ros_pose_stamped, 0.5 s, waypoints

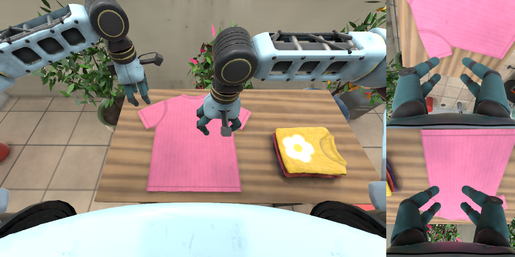R 343 -66 191, 0 -1 -100, 0 100 -1, 40, tips 19 -28 131, 19 28 131, -19 28 131, -19 -28 131. L 454 167 200, 0 0 -100, -97 -24 0, 40, tips 19 28 131, 19 -28 131, -19 -28 131, -19 28 131. Base. Head 0 60. Camera 120 0 569, 49 0 -87, 0 -100 0
right_pose: {position: {x: 0.3429, y: -0.0664, z: 0.1908}, orientation: {x: -0.001, y: -1.000, z: 0.004, w: 0.000}}
right_gripper: {position: 0.0399}
right_thumb: {thumb_x: 0.0186, thumb_y: -0.0280, thumb_z: 0.1308}
right_index: {index_x: 0.0186, index_y: 0.0281, index_z: 0.1311}
right_middle: {middle_x: -0.0186, middle_y: 0.0281, middle_z: 0.1311}
right_ring: {ring_x: -0.0186, ring_y: -0.0281, ring_z: 0.1311}
left_pose: {position: {x: 0.4537, y: 0.1675, z: 0.2004}, orientation: {x: 0.787, y: -0.617, z: -0.001, w: 0.001}}
left_gripper: {position: 0.0402}
left_thumb: {thumb_x: 0.0186, thumb_y: 0.0284, thumb_z: 0.1314}
left_index: {index_x: 0.0186, index_y: -0.0280, index_z: 0.1314}
left_middle: {middle_x: -0.0186, middle_y: -0.0281, middle_z: 0.1314}
left_ring: {ring_x: -0.0186, ring_y: 0.0281, ring_z: 0.1314}
base: {forward: 0.0000, left: 0.0000, turn_left: 0.000}
head: {pan: 0.001, tilt: 1.051}

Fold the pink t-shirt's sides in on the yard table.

right_pose: {position: {x: 0.2689, y: 0.0452, z: 0.1092}, orientation: {x: 0.000, y: -1.000, z: 0.000, w: 0.001}}
right_gripper: {position: 0.0400}
right_thumb: {thumb_x: 0.0186, thumb_y: -0.0280, thumb_z: 0.1306}
right_index: {index_x: 0.0186, index_y: 0.0276, index_z: 0.1310}
right_middle: {middle_x: -0.0186, middle_y: 0.0276, middle_z: 0.1310}
right_ring: {ring_x: -0.0186, ring_y: -0.0276, ring_z: 0.1310}
left_pose: {position: {x: 0.4746, y: 0.1911, z: 0.1233}, orientation: {x: 0.562, y: -0.827, z: 0.002, w: -0.001}}
left_gripper: {position: 0.0401}
left_thumb: {thumb_x: 0.0186, thumb_y: 0.0283, thumb_z: 0.1314}
left_index: {index_x: 0.0186, index_y: -0.0284, index_z: 0.1314}
left_middle: {middle_x: -0.0186, middle_y: -0.0284, middle_z: 0.1314}
left_ring: {ring_x: -0.0186, ring_y: 0.0284, ring_z: 0.1314}
base: {forward: 0.0002, left: 0.0000, turn_left: 0.000}
head: {pan: 0.000, tilt: 1.050}
